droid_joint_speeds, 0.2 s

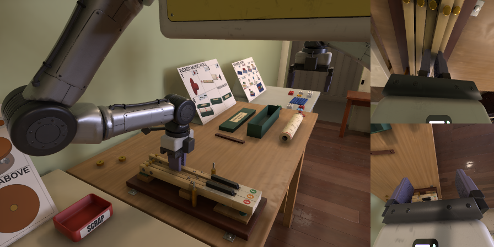R joints 48 3 -54 84 41 -110 57, 517 24 270, 0 0 -100, 0 -100 0, 94. L joints -39 22 -4 127 12 -86 106, 157 298 75, 0 4 -100, 100 0 0, 12. Torso joints 518. Camera -351 -65 455, 78 51 -37, 54 -84 -1

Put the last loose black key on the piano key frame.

[0.00, 0.00, 0.00, 0.00, 0.00, 0.00, 0.00, 0.00, 0.00, 0.00, 0.00, -0.02, 0.00, 0.01, -0.01, 0.71, 0.000]
